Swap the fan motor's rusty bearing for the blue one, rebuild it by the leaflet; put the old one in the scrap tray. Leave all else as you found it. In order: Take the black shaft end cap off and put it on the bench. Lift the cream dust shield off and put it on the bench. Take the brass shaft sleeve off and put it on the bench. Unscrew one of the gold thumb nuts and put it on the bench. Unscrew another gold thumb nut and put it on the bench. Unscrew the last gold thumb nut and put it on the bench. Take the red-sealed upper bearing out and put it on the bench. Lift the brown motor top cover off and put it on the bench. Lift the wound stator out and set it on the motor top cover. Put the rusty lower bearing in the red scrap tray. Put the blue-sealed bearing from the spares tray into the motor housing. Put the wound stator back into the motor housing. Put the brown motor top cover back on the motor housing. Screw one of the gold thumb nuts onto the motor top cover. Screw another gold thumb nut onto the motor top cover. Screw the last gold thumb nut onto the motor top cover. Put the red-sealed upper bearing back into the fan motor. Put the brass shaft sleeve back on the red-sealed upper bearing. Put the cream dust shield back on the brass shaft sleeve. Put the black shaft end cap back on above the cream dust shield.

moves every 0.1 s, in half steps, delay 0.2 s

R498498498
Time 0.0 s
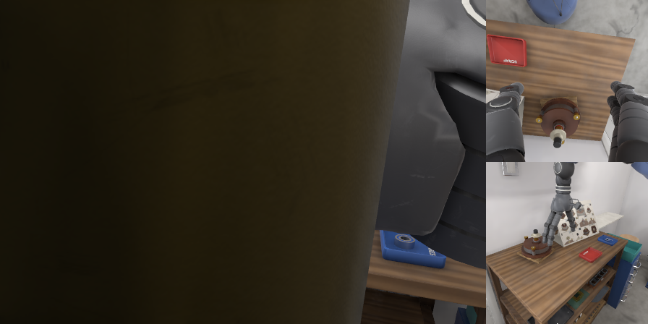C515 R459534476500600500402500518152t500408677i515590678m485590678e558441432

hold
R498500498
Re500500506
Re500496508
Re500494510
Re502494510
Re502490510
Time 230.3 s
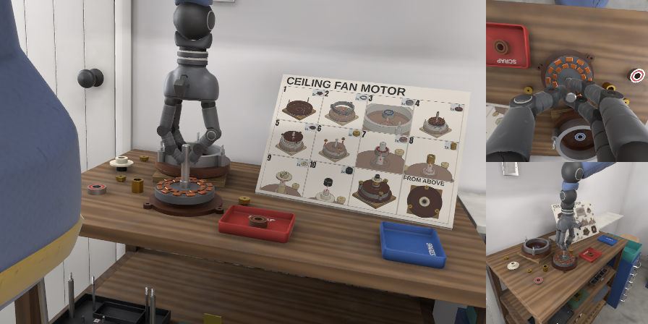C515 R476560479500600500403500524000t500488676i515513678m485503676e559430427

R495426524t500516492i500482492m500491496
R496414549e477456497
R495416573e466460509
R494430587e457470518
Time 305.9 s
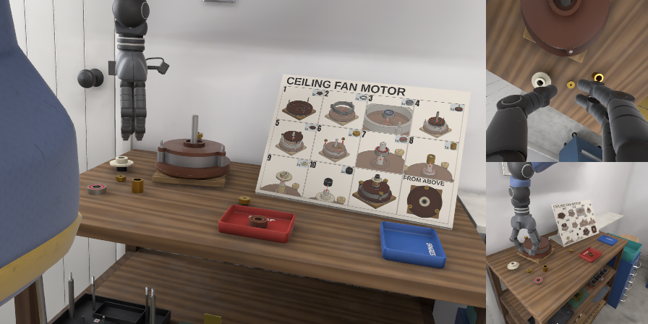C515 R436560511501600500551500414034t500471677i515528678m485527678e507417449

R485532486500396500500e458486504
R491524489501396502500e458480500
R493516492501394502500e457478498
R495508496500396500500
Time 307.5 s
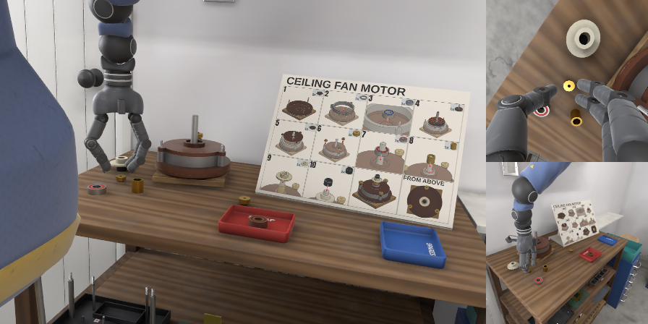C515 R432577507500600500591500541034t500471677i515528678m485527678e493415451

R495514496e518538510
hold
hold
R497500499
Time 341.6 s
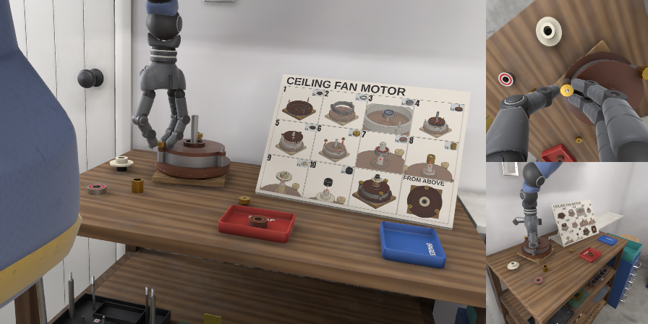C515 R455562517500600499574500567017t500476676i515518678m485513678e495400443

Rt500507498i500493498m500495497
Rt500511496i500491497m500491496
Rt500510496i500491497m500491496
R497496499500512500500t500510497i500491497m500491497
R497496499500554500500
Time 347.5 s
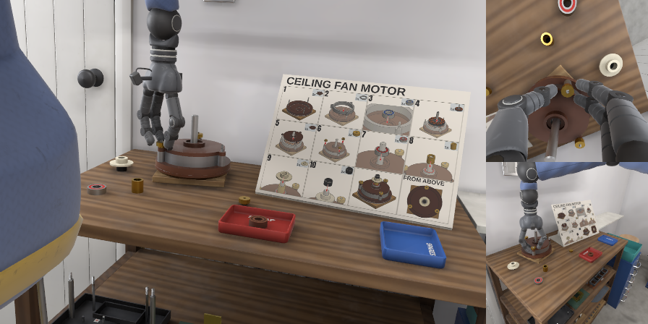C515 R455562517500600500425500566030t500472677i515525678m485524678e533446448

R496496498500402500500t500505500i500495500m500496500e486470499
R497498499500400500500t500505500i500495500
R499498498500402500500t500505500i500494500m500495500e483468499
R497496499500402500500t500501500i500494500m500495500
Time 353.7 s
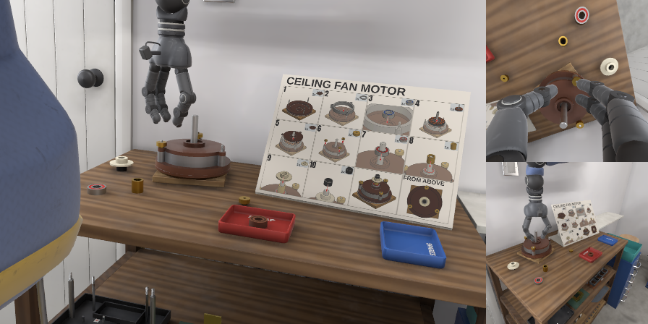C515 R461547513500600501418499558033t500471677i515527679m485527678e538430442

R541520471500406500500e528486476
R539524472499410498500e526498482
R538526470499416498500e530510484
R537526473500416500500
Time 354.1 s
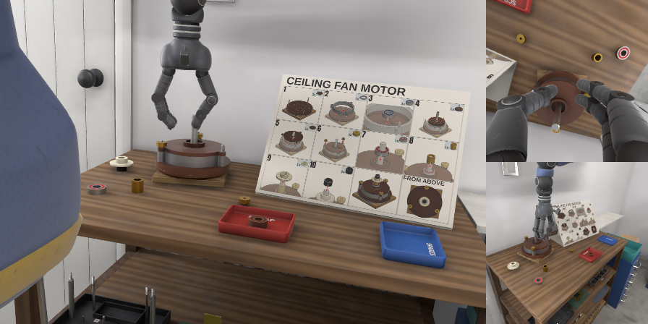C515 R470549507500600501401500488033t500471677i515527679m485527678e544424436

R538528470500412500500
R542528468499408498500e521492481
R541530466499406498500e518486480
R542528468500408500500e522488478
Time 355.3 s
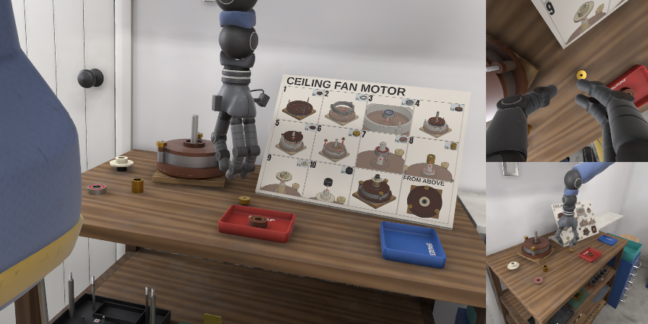C515 R498569488500600500559500419033t500471677i515527679m485527678e558418422

R515510486499408498500
R509504492499404498500
R504502495499408498500e481480504
R501498497500440500500
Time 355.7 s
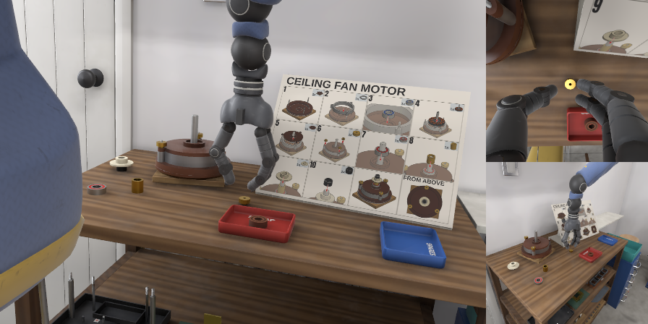C515 R504574483501600500599499486033t500471677i515527679m485527678e556413421

R499496498500478500500
hold
hold
hold
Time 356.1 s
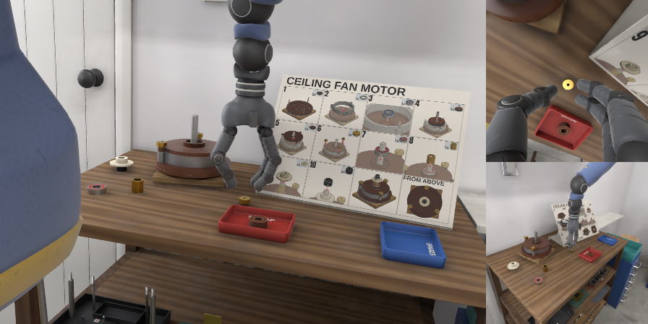C515 R505574483501600500597499523033t500471677i515527679m485527678e554411421

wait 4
R499498498
hold
R499496498
hold
hold
R497516499e517532506
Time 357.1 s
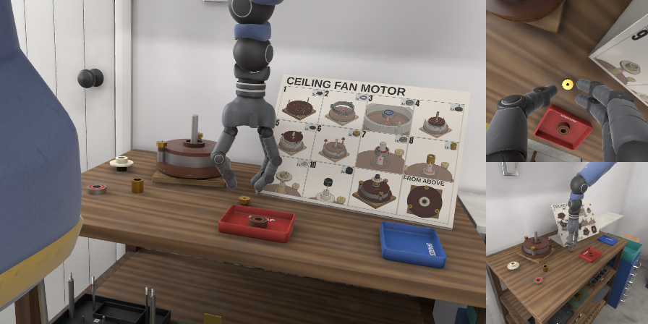C515 R505574483501600500598499522033t500471677i515527679m485527678e555411421

R497534499e531562509
R500534500e530562508
R500524500e523544503
R497514499e517534501
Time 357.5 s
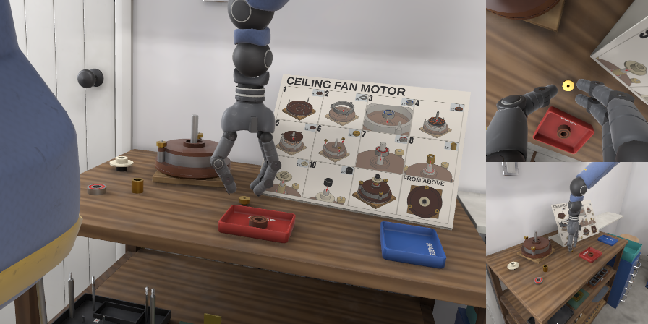C515 R505578483501600500598499522033t500471677i515527679m485527678e558417422

R496508498500500500500e518530499
hold
hold
Rt500504500i500495500m500496500
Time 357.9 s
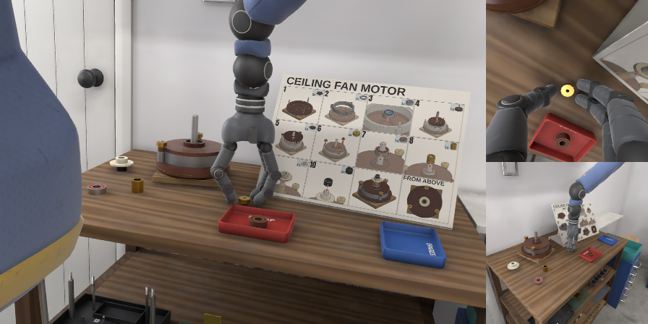C515 R505582483500600500598500522033t500471677i515527678m485527678e562425422

R497498499t500505500i500494500m500495500e509516499
Rt500505500e515524498
R499500498t500505500i500494500m500495500
Rt500505500i500494500m500495500
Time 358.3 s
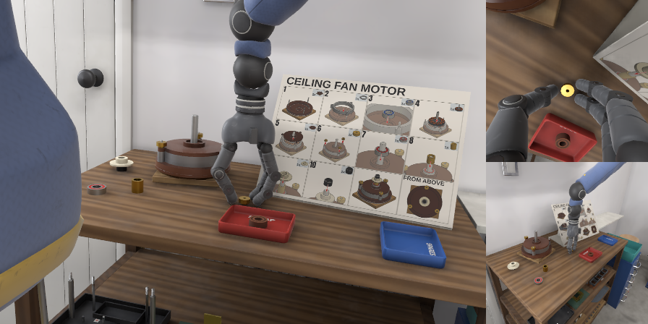C515 R505582483501600500598499522026t500475677i515523678m485524678e564427422

Rt500505500i500494500
Rt500505500i500494500m500495500
Rt500500499i500499499m500495500
Rt500499500m500499500
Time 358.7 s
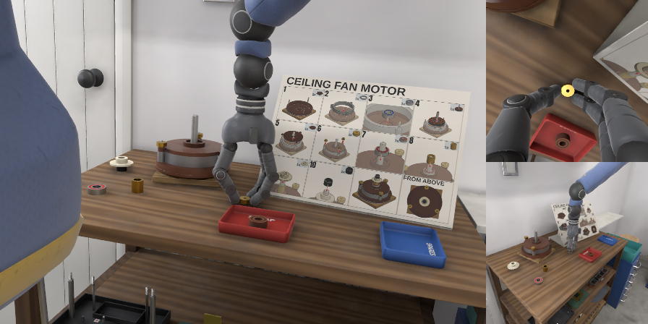C515 R505582483500600500598500522017t500479677i515518679m485519678e564427421

Rt500505498i500496498m500498499
Rt500510497i500492498m500496498
Rt500513496i500490497m500493497
Rm500492497
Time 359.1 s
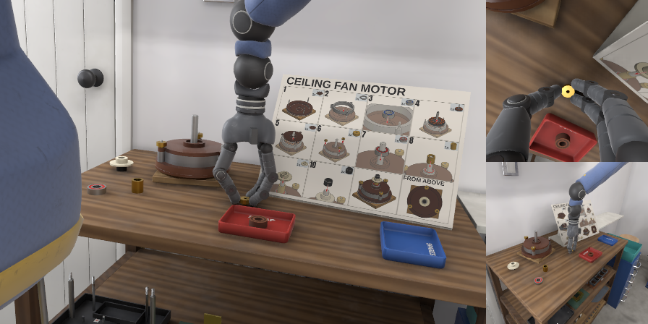C515 R505582483500600500598500522015t500479676i515517678m485517678e564427421

hold
Ri500491497
R499494498
R499478498500498500500e514508489
R497456502500496500500e525512480
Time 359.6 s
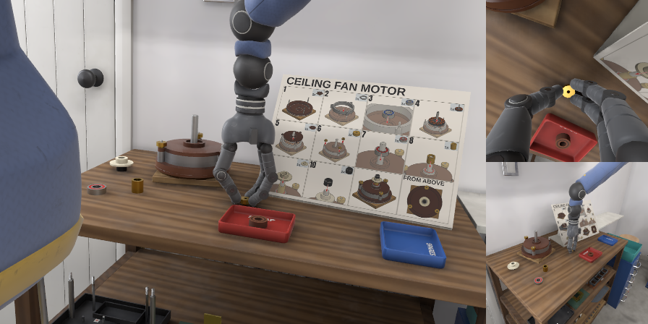C515 R505582483500600500598500522011t500482676i515515678m485516678e564427421

R491438512500494500500e525516483
R483426526500492500500e508502493
R474426546499494498500e478482513
R466426564499494498500e458470527
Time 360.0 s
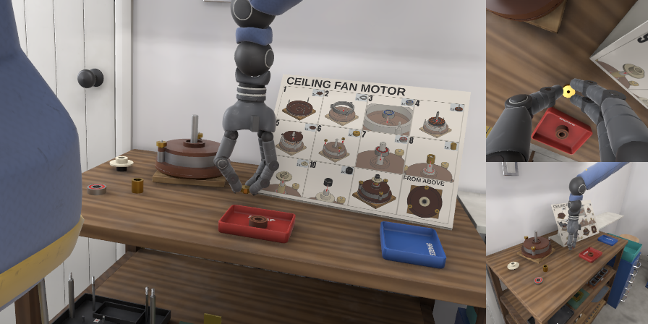C515 R505574484500600500597500525011t500482676i515515678m485516678e568429418

R465432570499492498500e451468531
R466438572500492500500e448474533
R464454577500492500500
R464468580502492499500
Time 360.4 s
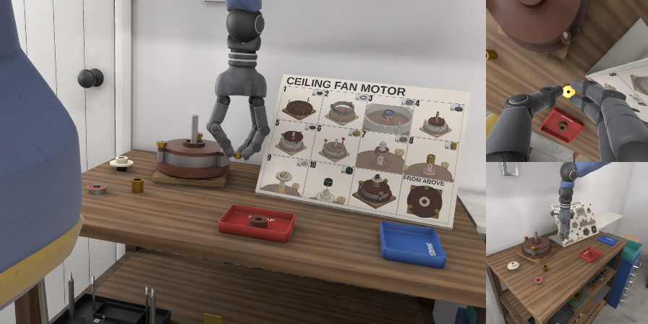C515 R498557499500600499595500531011t500482676i515515678m485516678e558421424

R467492566502494499500
R477508547502494499500
R488516523502494499500
R494514506
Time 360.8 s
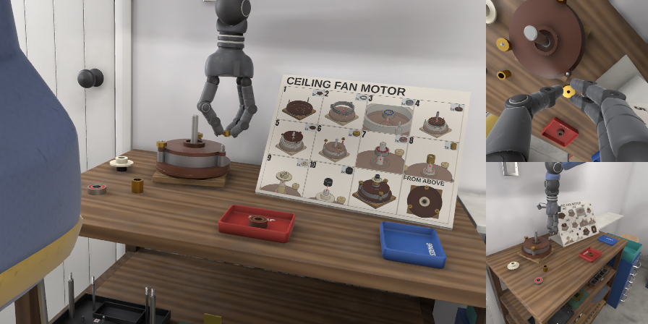C515 R492552513500600499594500535011t500482676i515515678m485516678e548420431

hold
R499500498
hold
hold
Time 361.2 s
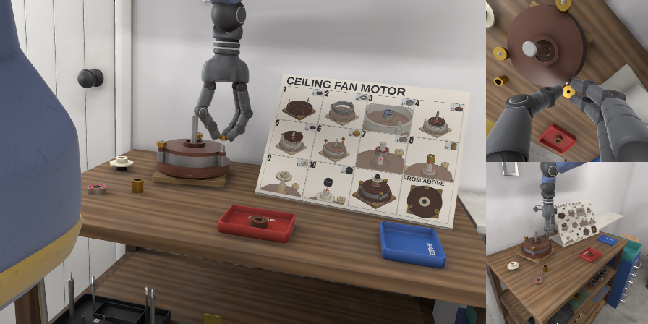C515 R491556517501600500593500538011t500482676i515515678m485516678e546422434

hold
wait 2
R496498498500498500500
R497502499500494500500
R497506499500492500500
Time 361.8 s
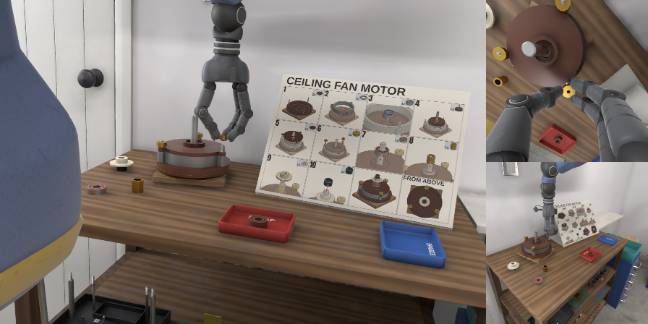C515 R491556517501600500592500538011t500482676i515515678m485516678e546422434

R497508499
R496506498500498500500
R496506498
R499506498
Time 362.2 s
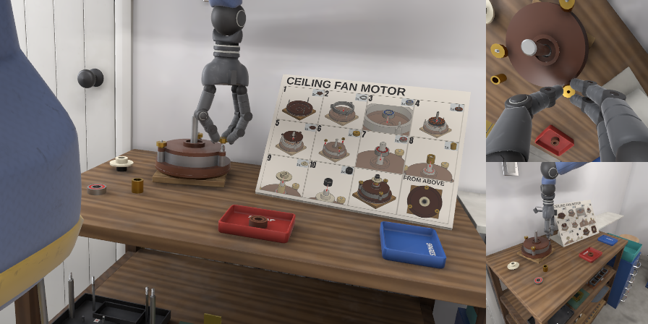C515 R490558517500600500591500542011t500482676i515515678m485516678e545423434

R499506498
R499506498
R497508499
R497508499
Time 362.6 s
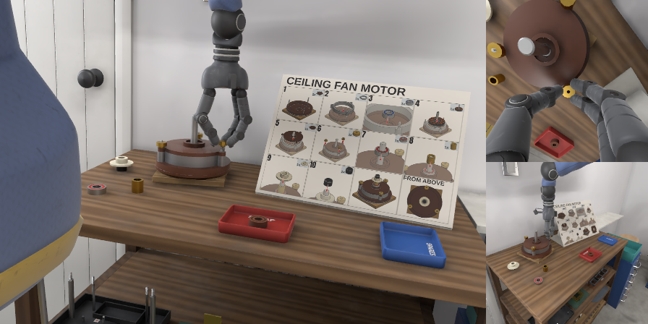C515 R490560517500600500591500542011t500482676i515515678m485516678e545424435

R499508498
R499506498
hold
R499500498
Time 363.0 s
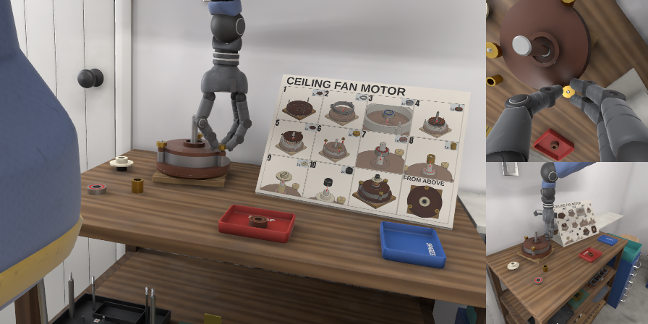C515 R490562517500600500591500542011t500482676i515514678m485516677e545426435

hold
hold
R497498499
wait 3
R499500498t500506498i500495498m500496499
Rt500501500i500499500m500499500
Rt500499500i500501500m500501500
R499500498500498500500t500498500i500503500m500503500
R502500499500496500500t500497500i500504500m500504500
R504498500500492500500t500494500i500509500m500507500
Rt500494499
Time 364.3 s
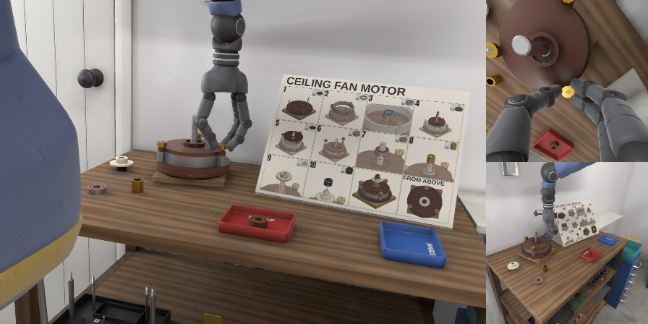C515 R490562517500600500590500543016t500479677i515516678m485518678e546426435

Rt500495499
Rt500499499
Rt500504500i500496500m500496500
Rt500504500
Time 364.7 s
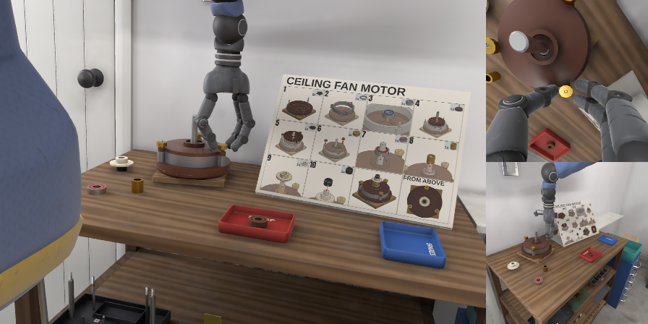C515 R491562517500600500589500546030t500472676i515524678m485524678e546426435

Rt500504500
Rt500504500i500495500m500496500
Rt500499500m500496500
Ri500495500m500496500
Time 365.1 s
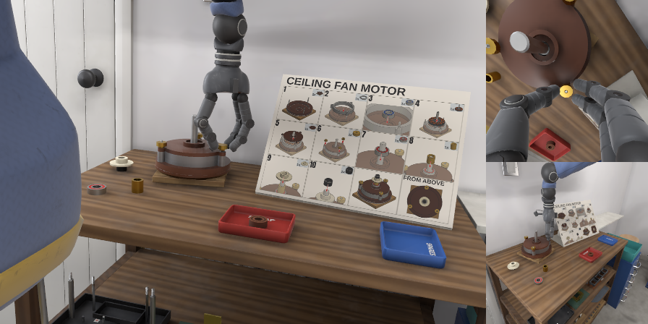C515 R491562517500600500589500546021t500476676i515520678m485520678e546426435

Ri500495500m500496500
Ri500495500m500496500
Ri500495500m500496500
Ri500495500m500496500
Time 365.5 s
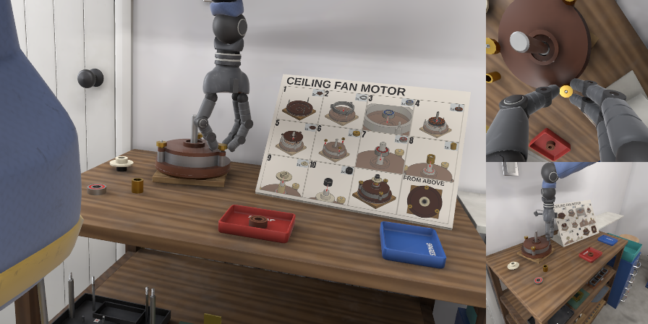C515 R491562517500600500589500546018t500475676i515515678m485516678e546426435

Ri500500499m500496500
Ri500501499m500499500
Rt500504499i500495498m500497499
Rt500508498i500492498m500495498
Rt500505498i500494498m500497498
R496496498500522500500t500506498i500493498m500495498
R496496498500562500500t500507498m500494498
R497498499500590500500t500507498i500492497m500493497
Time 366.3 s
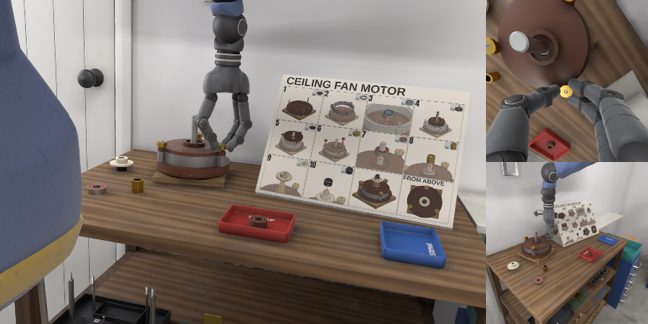C515 R491562517500600500589500546013t500477676i515512678m485512678e546426435

R497496499500598500500t500508497i500491496m500492497
R497496499500598500500t500510496i500490496m500491496
R497496499502600499500e513532502
R496496500502598499500
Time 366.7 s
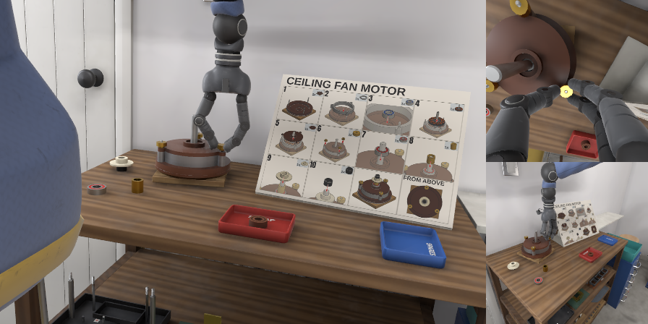C515 R491562517500600500599500489012t500477676i515511678m485511678e550432435

R497496502500598500500m500492497
R498496501500598500500
R498496501500598500500
R498496501500598500500e507530503
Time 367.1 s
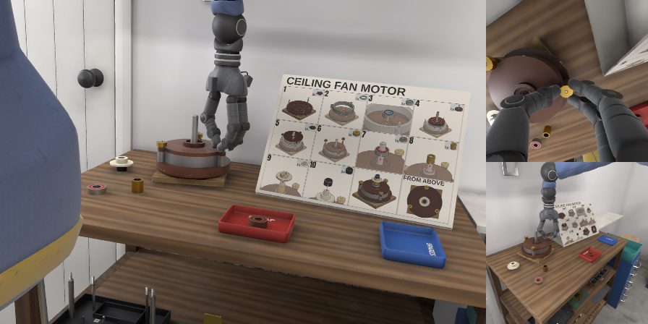C515 R491562517500600500557500418011t500478675i515511678m485512678e554441435

R499496503500598500500
R499496503502598499500
R499496503502598499500
R499496503500596500500e504528502
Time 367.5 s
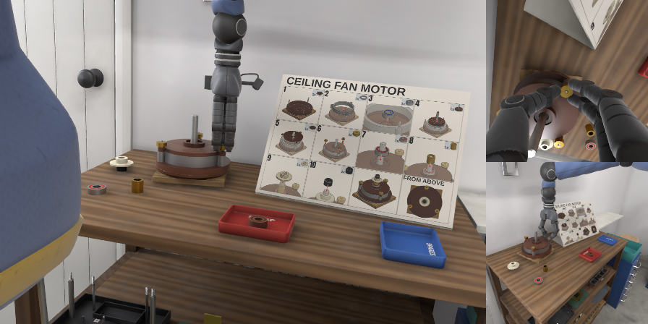C515 R491562517499600500486500401011t500478675i515511678m485512678e556447435

R501496502500594500500
R501496502502594499500
R501496502501596497500e503522501
R501496502499594498500
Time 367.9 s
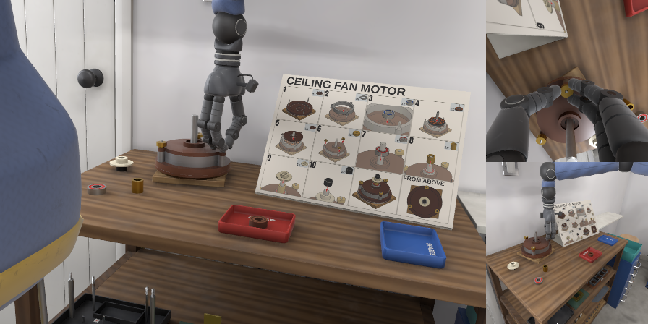C515 R491562517499600500429500429011t500478675i515511678m485512678e557452435

R501496502500590500500t500508497i500489495
R503496501502588499500e502500499
R503496501502590499500e495488503
R500496500500592500500
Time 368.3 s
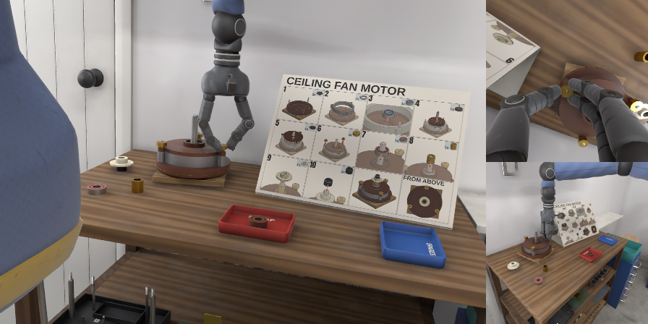C515 R491562517500600500400500493011t500478675i515512678m485512678e558457435

R503496501500592500500e501518502
R503496501500590500500e495494503
R502496499499588498500e493488504
R502496499501588497500
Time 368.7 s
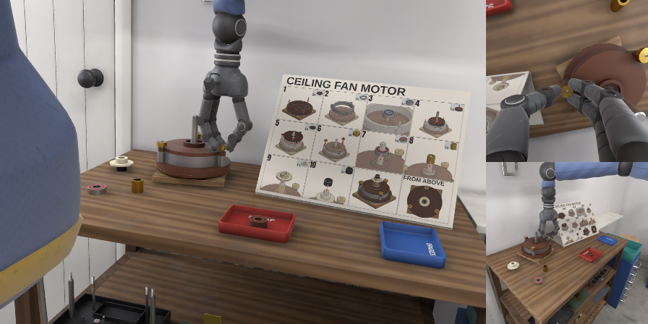C515 R491562517500600500424500565011t500478675i515512678m485512678e558456435

R502496499502588499500e501518502
R501496497500586500500t500507498m500492497e498498501
R501496497500588500500t500503499i500495498m500497498e497484499
R501496497500592500500t500499500i500501500m500501500
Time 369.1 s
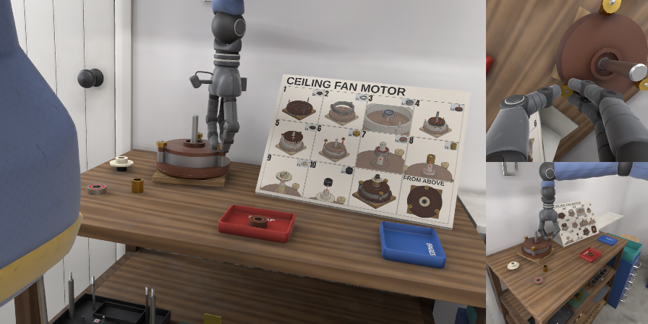C515 R491562517500600500481500598011t500478675i515511678m485512678e558456435

R501494497500564500500t500499500i500502500m500502500
R501496497500490500500t500497500i500503500m500503500
R499496498500430500500t500496500i500503500m500504500e493486504
R497496499502410499500t500494500i500511499m500510500
